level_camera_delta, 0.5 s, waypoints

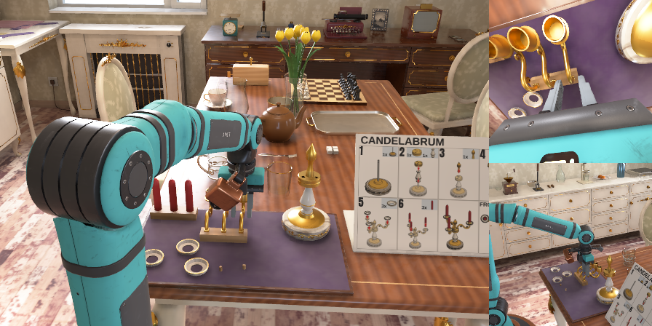R -6 641 967, 0 100 0, 100 0 -6, 30. Camera 730, 0 46 89, 100 0 0

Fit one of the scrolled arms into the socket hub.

R500519501500500500500
